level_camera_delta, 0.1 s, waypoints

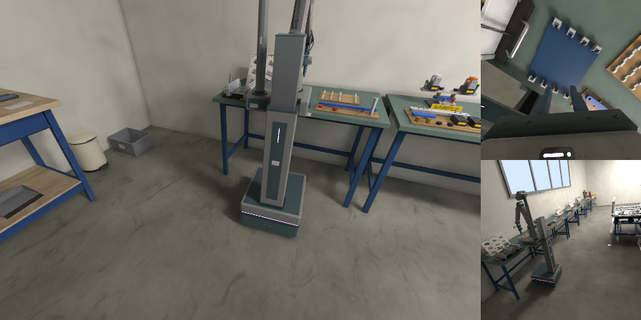R 430 372 1604, 0 100 0, 94 0 33, 36. Base. Camera 569, 0 57 82, 100 0 0

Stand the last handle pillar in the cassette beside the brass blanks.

R582501456500516500500 B500500500
